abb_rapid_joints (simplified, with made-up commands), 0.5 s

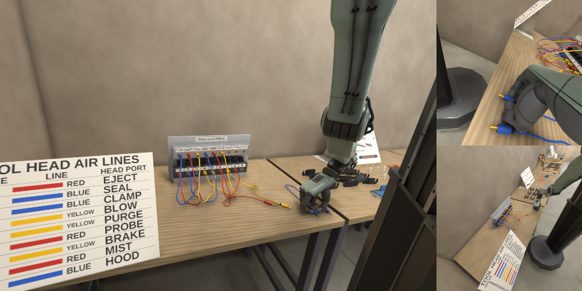R joints 103 28 36 18 -97 -138, 32 -386 -2, -10 13 -99, 82 57 -1, 0, tips 22 41 128, 24 69 130, 8 52 84, -13 49 75. Torso joints 831. Base. Camera 103 386 491, 41 -85 -32, -89 -45 6
MoveAbsJ [103.0,27.9,36.3,17.8,-97.4,-137.9], v10, fine, tool0;
g_MoveTo 0.2;
Set_thumb [22.4,41.3,127.6];
Set_index [24.5,68.8,129.9];
Set_middle [8.3,52.3,84.5];
Set_ring [-13.2,48.5,75.1];
Set_torso [831.4];
Set_base [0.0,0.0,0.0];

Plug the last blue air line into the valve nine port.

MoveAbsJ [102.9,24.0,48.2,18.4,-105.0,-135.3], v100, fine, tool0;
g_MoveTo 0.0;
Set_thumb [22.9,45.6,126.1];
Set_index [24.8,64.1,127.9];
Set_middle [8.3,52.3,77.7];
Set_ring [-13.2,49.6,69.7];
Set_base [-0.1,0.0,0.0];
